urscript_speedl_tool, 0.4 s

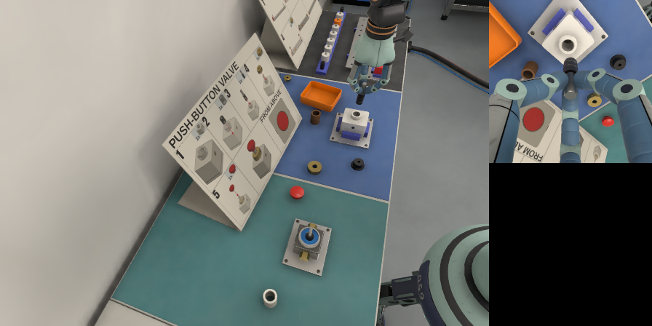R 263 550 637, 0 100 -1, -9 -1 -100, 7, tips 0 -11 146, 10 6 146, -9 5 146. Base. Camera 723, -6 80 60, 100 8 0

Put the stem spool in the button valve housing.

speedl(in_tool([0.010, -0.016, -0.001, 0.00, 0.00, 0.00]), a=5)
rq_move(255)
set_thumb([0.000, -0.010, 0.005])
set_index([0.011, 0.004, 0.006])
set_middle([-0.013, 0.005, 0.008])
set_base([0.000, 0.000, 0.000])
